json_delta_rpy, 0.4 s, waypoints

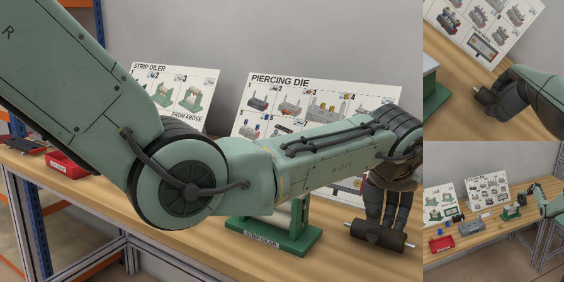R 724 -267 33, 0 0 -100, 100 0 0, 32, tips 20 31 148, 27 82 150, 5 81 149, -16 78 145. Base. Camera 45 -358 428, 77 55 -33, 57 -82 -1

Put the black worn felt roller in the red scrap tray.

{"arm": {"position": {"x": -0.4, "y": 0.6, "z": 8.9}, "grip": 0.15, "thumb": {"thumb_x": 4.5, "thumb_y": 42.5, "thumb_z": -17.1}, "index": {"index_x": -0.3, "index_y": -27.6, "index_z": -10.3}, "middle": {"middle_x": 0.7, "middle_y": -12.0, "middle_z": -4.0}, "ring": {"ring_x": 0.4, "ring_y": -4.8, "ring_z": -1.6}}}
